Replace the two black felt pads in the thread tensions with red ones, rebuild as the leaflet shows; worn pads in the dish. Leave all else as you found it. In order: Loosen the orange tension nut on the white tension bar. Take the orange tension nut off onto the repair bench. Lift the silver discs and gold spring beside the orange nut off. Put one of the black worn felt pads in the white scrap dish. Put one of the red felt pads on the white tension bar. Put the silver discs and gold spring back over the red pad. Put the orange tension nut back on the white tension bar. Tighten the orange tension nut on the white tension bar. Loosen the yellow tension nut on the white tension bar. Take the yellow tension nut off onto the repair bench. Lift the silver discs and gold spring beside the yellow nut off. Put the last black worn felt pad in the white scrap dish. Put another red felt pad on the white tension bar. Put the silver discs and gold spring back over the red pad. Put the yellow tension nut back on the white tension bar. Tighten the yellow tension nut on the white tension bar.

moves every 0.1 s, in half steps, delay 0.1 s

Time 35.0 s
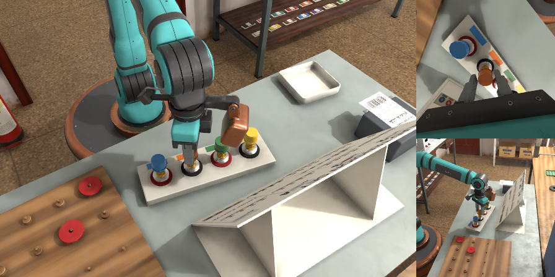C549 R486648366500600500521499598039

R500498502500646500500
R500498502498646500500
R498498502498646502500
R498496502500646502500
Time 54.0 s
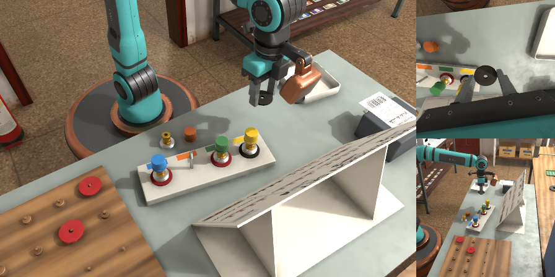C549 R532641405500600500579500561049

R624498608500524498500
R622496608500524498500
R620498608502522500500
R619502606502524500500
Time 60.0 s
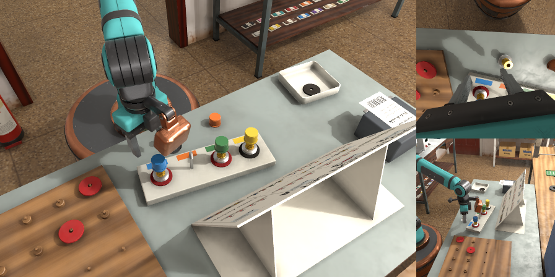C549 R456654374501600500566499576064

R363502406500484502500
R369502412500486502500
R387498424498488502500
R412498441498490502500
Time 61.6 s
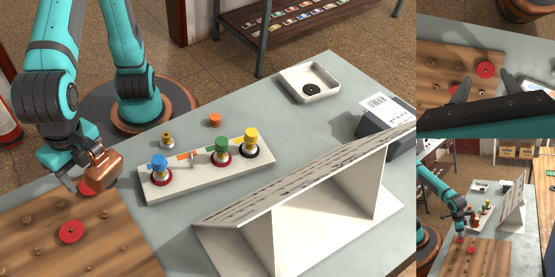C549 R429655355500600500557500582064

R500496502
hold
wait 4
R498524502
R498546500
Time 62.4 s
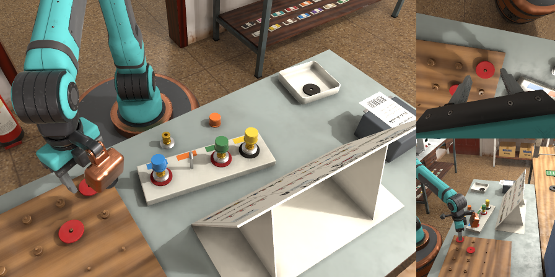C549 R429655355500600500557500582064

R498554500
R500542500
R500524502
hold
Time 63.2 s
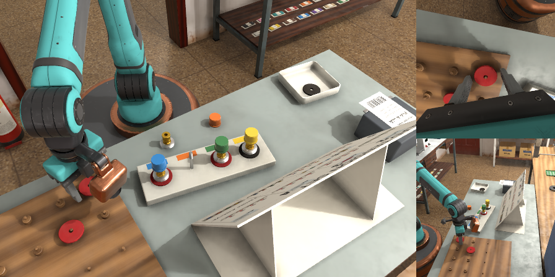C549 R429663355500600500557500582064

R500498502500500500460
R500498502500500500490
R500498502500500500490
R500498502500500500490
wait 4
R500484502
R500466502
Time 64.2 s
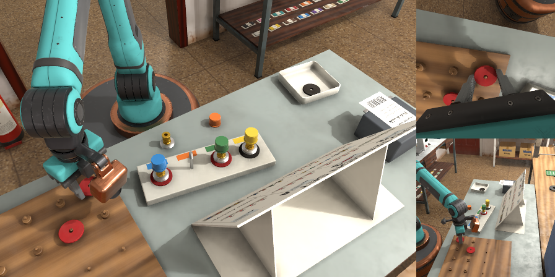C549 R429663355500600500557500582047

R500430502
R504400504
R522384507
R546388513
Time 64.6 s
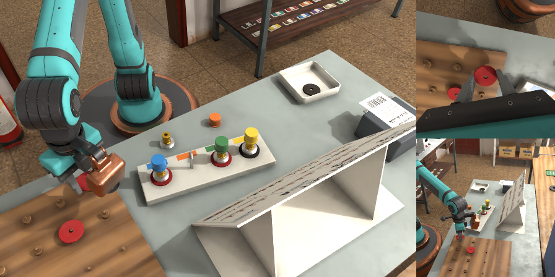C549 R430656355500600500557500582047

R583418519
R613450526
R637476530
R647488531500500498500
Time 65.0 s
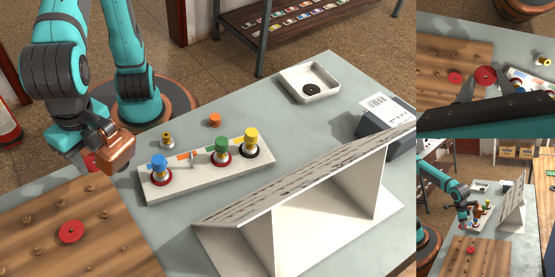C549 R442641357499600500557500582047

R651494535
R649498537
R647498537
R641500533
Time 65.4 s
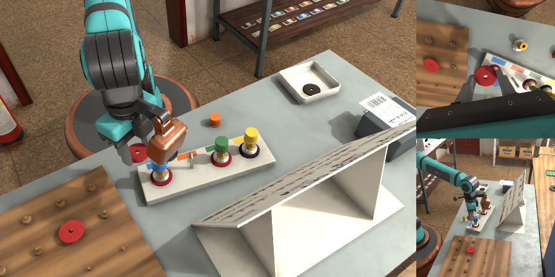C549 R464640362499600500557500582047

R623508526
R599518521
R562522514
R532522509
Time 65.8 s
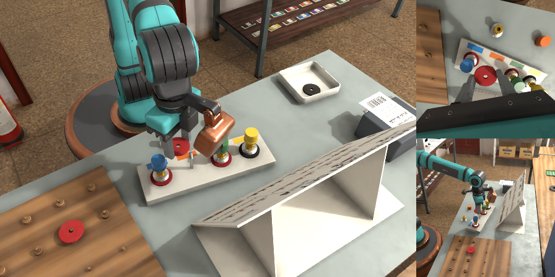C549 R481642365499600500557500582047

R512516506
R504510504
hold
hold
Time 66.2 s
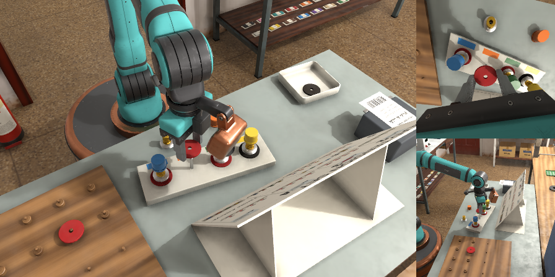C549 R485645366500600500557500582047

hold
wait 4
R500502502
R500504502
R498508502
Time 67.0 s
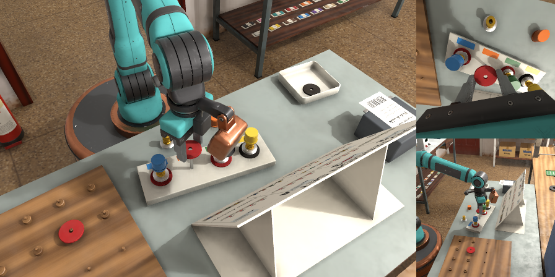C549 R485645366500600500557500582047

R498510502
R498512502
R500512502
hold
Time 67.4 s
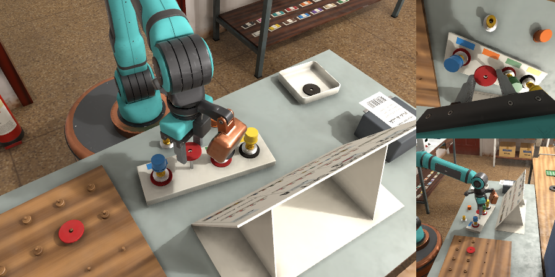C549 R485647366500600500557500582047

hold
hold
hold
hold
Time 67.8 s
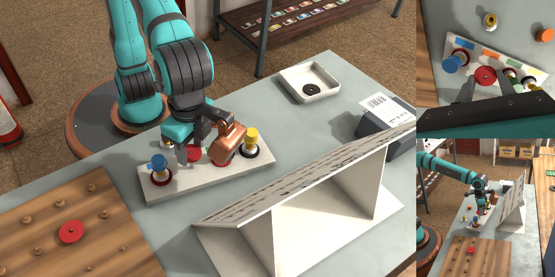C549 R485648366500600500557500582047

R500520502
R500542502
R500564500
R498568500
R498556500
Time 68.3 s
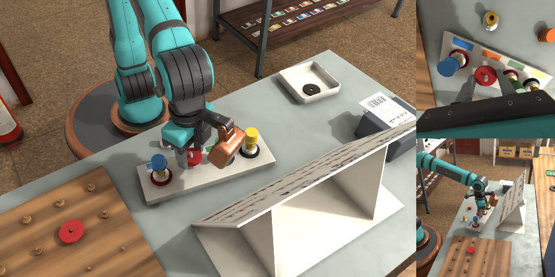C549 R485653366500600500557500582047

R498542500
R498524500
R498512502498500500514
R498506502498500500513
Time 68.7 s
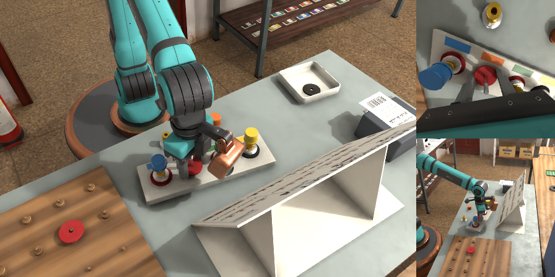C549 R485661366500600501557499582047

R498502502
hold
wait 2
R500478502
R500454504
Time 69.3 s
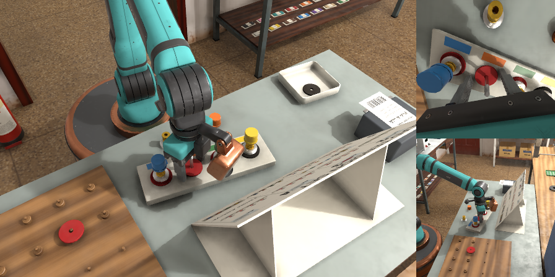C549 R485661366500600500557500582060

R502420504
R498398508500498500486
R489404518500482500500
R475424535500460500500
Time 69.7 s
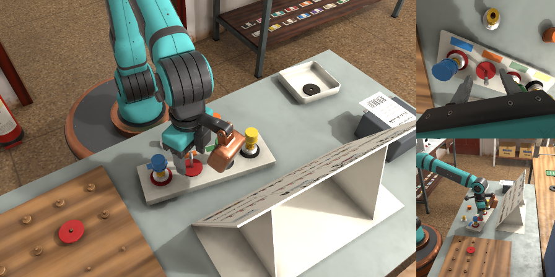C549 R485651366500600500557500582049

R458454557500432500500
R446474578500408500500
R437490588500392500500
R435500592500388500500
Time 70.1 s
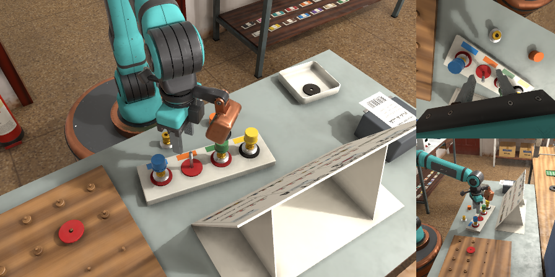C549 R479644374500600500526500597046

R441520584500398500500
R450540570500416500500
R467556547500444502500
R481560527
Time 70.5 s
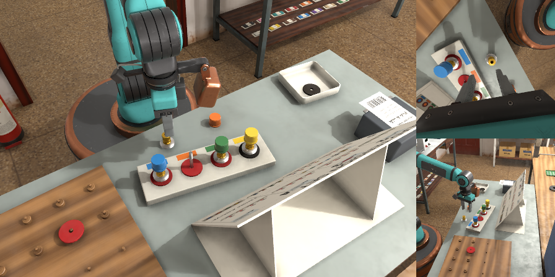C549 R471647386501600500474501597046

R492546512
hold
hold
hold
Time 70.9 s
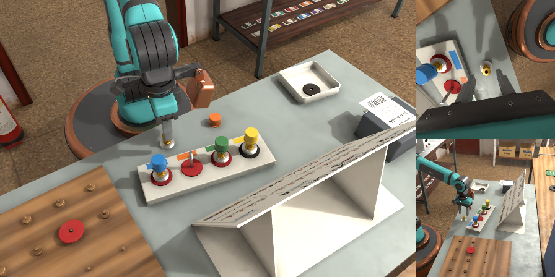C549 R469654388500600500466500594046

hold
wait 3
R498518502
R498540504
R498558504
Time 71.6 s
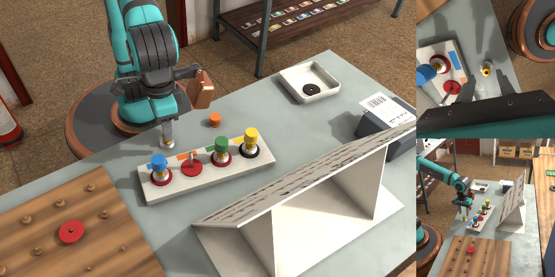C549 R469655388500600500466500594046

R498564506
R498552504
R498538504
R498522502
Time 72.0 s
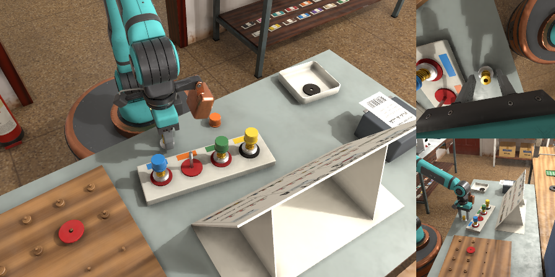C549 R469664389500600500466500594046

R498512502
hold
hold
hold
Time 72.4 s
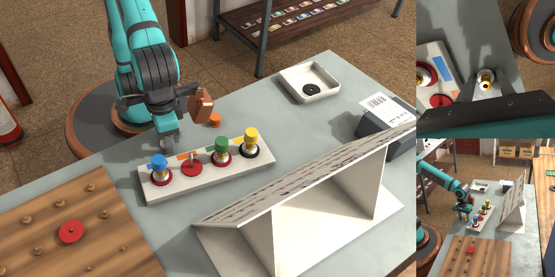C549 R469667389500600500466500594046

R500498502500500500460
R500498502500500500460
R500498502500500500460
R500498502500500500490
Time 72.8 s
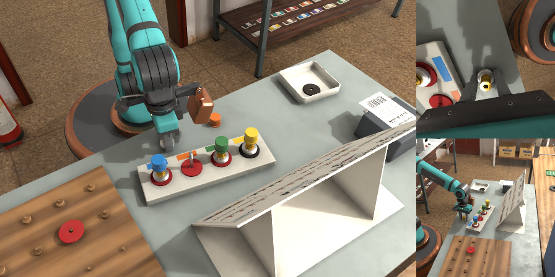C549 R469667389500600500466500594035

R500498502500500498490
R500498502500500498490
hold
hold
hold
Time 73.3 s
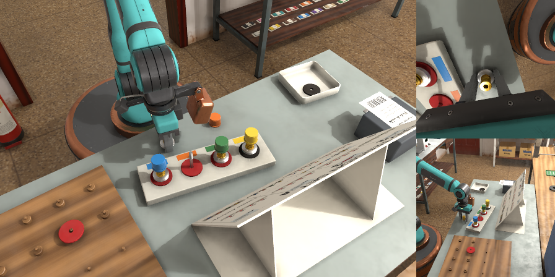C549 R469667389500600500466500594035

hold
R498476502
R498448502
R500410502
R500382500
R504376494500504502500
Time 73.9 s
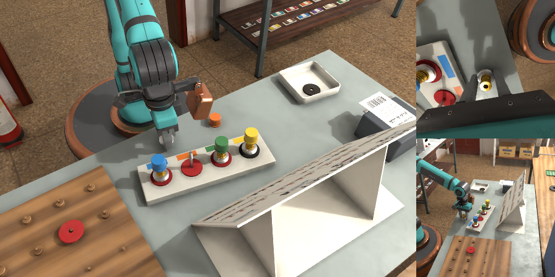C549 R469662389501600500466500594035

R509386484500512502500
R523414465500538500500
R538444449500566500500
R550470434500588500500
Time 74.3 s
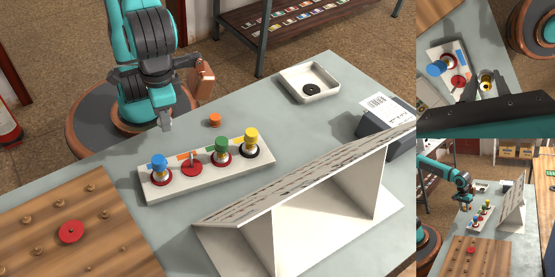C549 R471643385500600500475500597035

R558486424500598500500
R559494420500602500500
R558498422498600500500
R548506434498584500500
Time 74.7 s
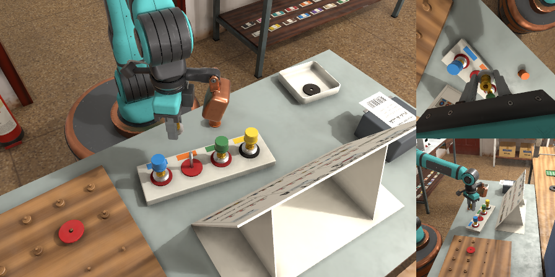C549 R478641376500600501518500598035

R538514451498564500500
R523518469498540498500
R512518486
R504512498
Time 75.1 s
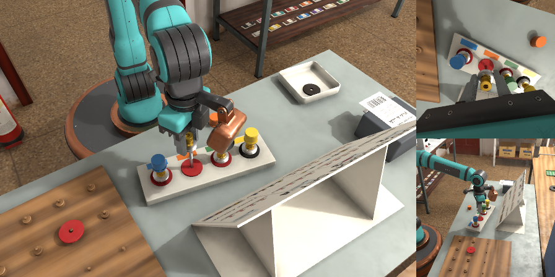C549 R485643366500600500554500584035

R500508504
R500504504
hold
hold
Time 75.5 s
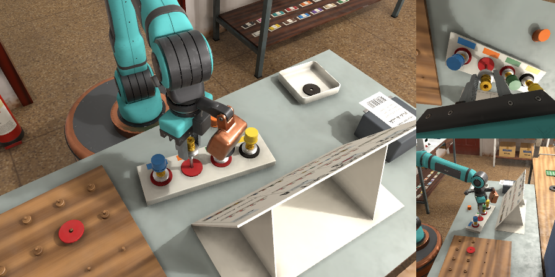C549 R485645366500600500557500582035

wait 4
R498500504
R498504506
R498506506
R498508506
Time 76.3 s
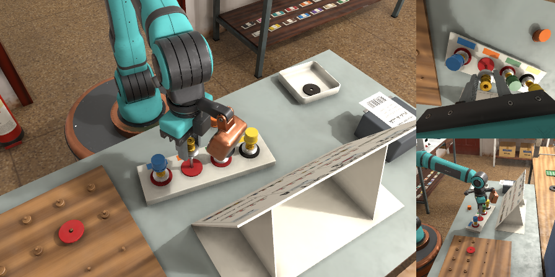C549 R485646366500600500557500582035

R498510504
R498510504
hold
hold
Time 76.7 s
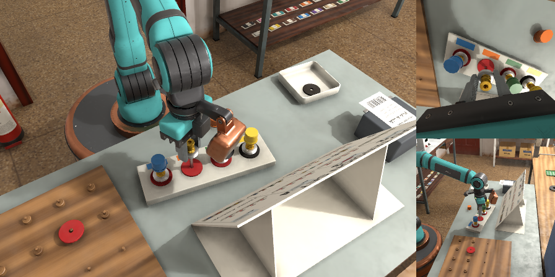C549 R485647366500600500557500582035

R500500502
hold
hold
hold
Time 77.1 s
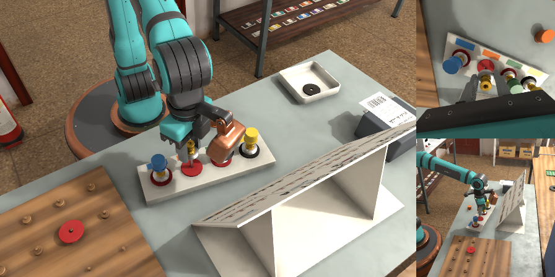C549 R485648366500600500557500582035

R500516502
R502536502
R502554504
R502560504
R502548504
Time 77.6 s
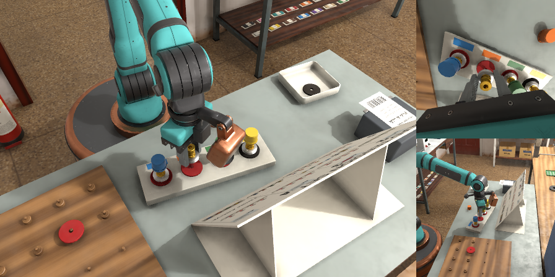C549 R485654366500600500557500582035

R500536504500500500500
R500520502
R498512504500500500514
R498504504500500500513
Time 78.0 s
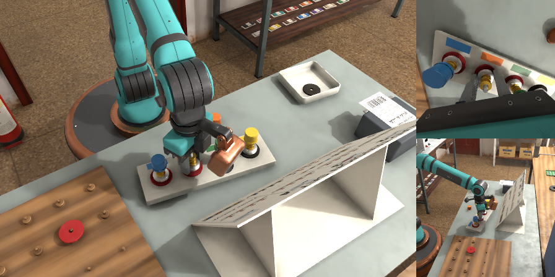C549 R485659367500600500557500582035

hold
hold
hold
hold
R498478502
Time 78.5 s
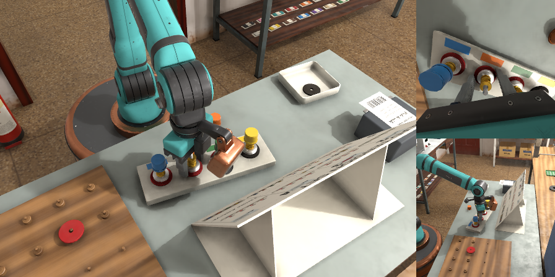C549 R485660367500600500557500582048

R498456500
R498426502
R496410506500496500496
R497414530500480500500
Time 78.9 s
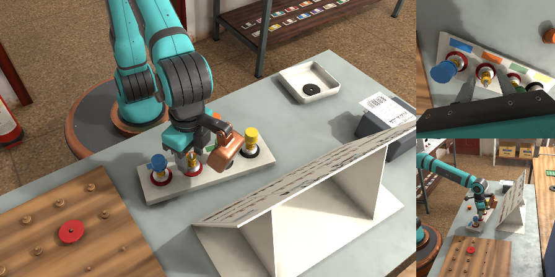C549 R485654367500600500557500582048

R496430558500460500500
R501454592500432500500
R508474620500410500500
R522488631500396500500
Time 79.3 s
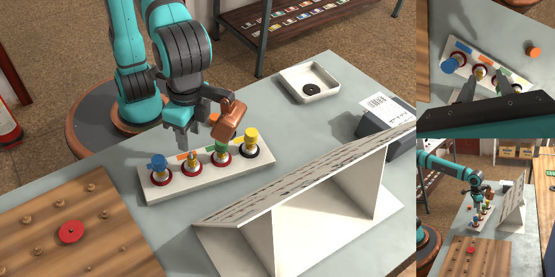C549 R485644375500600500538500592044

R536496637500390500500
R554498630500388500500
R566504620500390500500
R565530598500408500500
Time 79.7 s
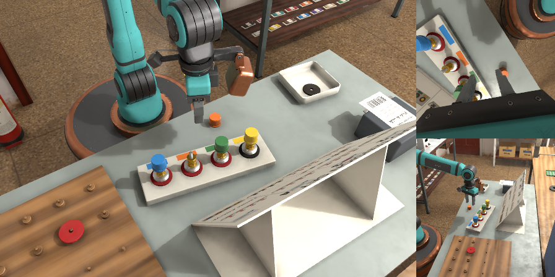C549 R492643397500600499476501597044

R554558572502432500500
R533574545502460500500
R517574521
R506552510
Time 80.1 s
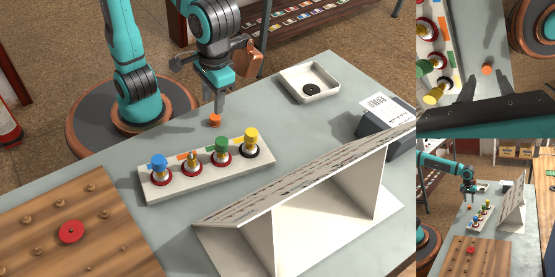C549 R498651405499600499449500586044

hold
R500510502
hold
hold
